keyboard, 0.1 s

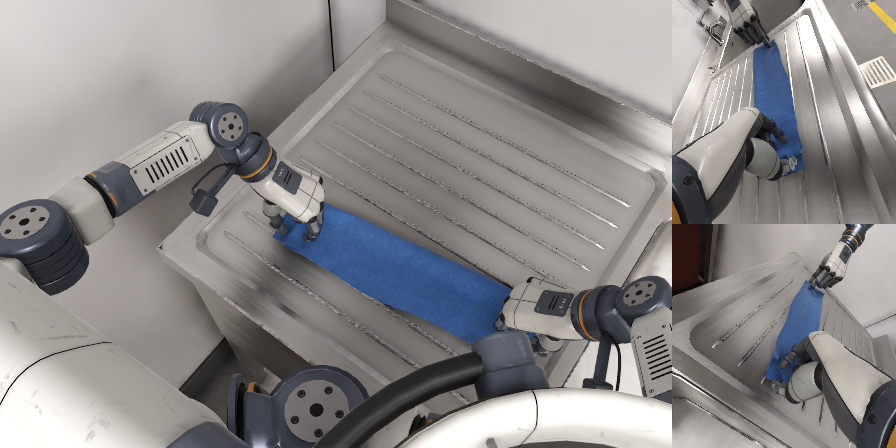R 207 829 299, 2 100 0, -86 1 52, 10, tips 15 29 125, 15 65 126, 6 44 74, -10 40 66, -21 39 59. L -104 827 479, -9 100 2, -95 -9 31, 12, tips 15 -28 124, 15 -66 125, 7 -44 74, -10 -40 66, -21 -39 59. Camera 846, -4 86 51, 100 5 0

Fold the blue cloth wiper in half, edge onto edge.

L> f1 x1
